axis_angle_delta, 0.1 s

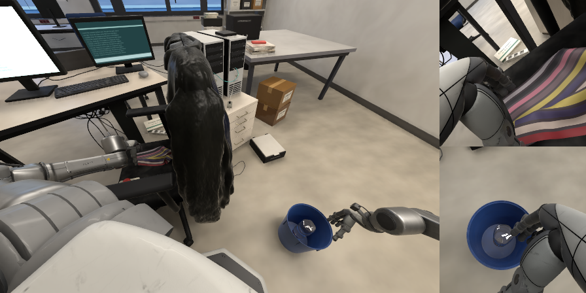R 540 -272 477, -44 27 -86, 88 -7 -47, 91, tips 10 -3 134, 25 105 136, 7 105 136, -11 105 132. L 346 748 518, 1 1 -100, -68 -73 -2, 95, tips 9 10 133, 25 -102 136, 6 -102 135, -11 -102 131. Camera 122 44 1177, 59 37 -72, 53 -85 0

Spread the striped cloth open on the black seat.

right position: 0.0 0.0 0.0; gripper: 9.1; thumb: 0.0 0.0 0.0; index: 0.0 0.0 0.0; middle: 0.0 0.0 0.0; ring: 0.0 0.0 0.0
left position: 0.1 0.1 -2.2; rotation: 0.49 -0.87 -0.04 0.3; gripper: 7.8; thumb: 0.2 -1.0 0.1; index: 0.0 0.9 0.0; middle: 0.0 1.1 0.0; ring: 0.0 1.0 0.0
